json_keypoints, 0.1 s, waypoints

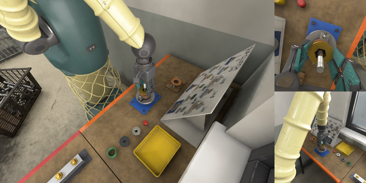R 600 24 107, 0 0 -100, -100 -3 0, 56. Base. Camera 874 -261 588, -47 40 -79, 71 70 -7
{"arm": {"points": [600.3, 23.2, 226.8, 638.2, 24.7, 106.8, 562.2, 22.3, 106.8]}, "base": [0.0, 0.0, 0.000]}

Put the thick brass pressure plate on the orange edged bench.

{"arm": {"points": [600.5, 23.1, 238.8, 635.3, 24.4, 118.7, 565.2, 22.6, 118.9]}, "base": [0.7, 0.0, 0.000]}
